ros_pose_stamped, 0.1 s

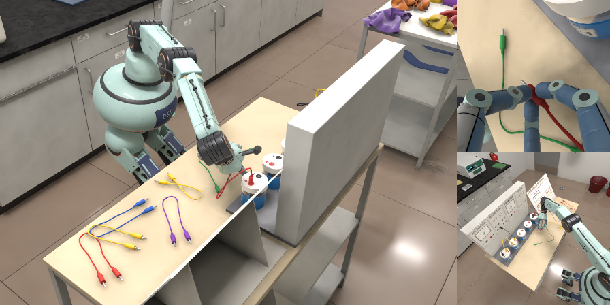R 492 -277 54, -8 69 -72, 6 -72 -69, 8, tips 0 -11 143, 12 4 144, -12 4 144. Base. Camera 1004 -1303 984, -37 70 -61, 88 48 2
pose: {position: {x: 0.4925, y: -0.2769, z: 0.0544}, orientation: {x: -0.927, y: -0.045, z: 0.025, w: 0.371}}
gripper: {position: 0.0082}
thumb: {thumb_x: 0.0000, thumb_y: -0.0107, thumb_z: 0.1429}
index: {index_x: 0.0119, index_y: 0.0041, index_z: 0.1442}
middle: {middle_x: -0.0124, middle_y: 0.0041, middle_z: 0.1441}
base: {forward: 0.0000, left: 0.0000, turn_left: 0.000}

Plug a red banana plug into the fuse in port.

pose: {position: {x: 0.4898, y: -0.2787, z: 0.0785}, orientation: {x: -0.932, y: 0.006, z: 0.024, w: 0.361}}
gripper: {position: 0.0000}
thumb: {thumb_x: 0.0000, thumb_y: -0.0104, thumb_z: 0.1422}
index: {index_x: 0.0050, index_y: 0.0036, index_z: 0.1416}
middle: {middle_x: -0.0060, middle_y: 0.0032, middle_z: 0.1407}
base: {forward: -0.0001, left: 0.0000, turn_left: 0.000}
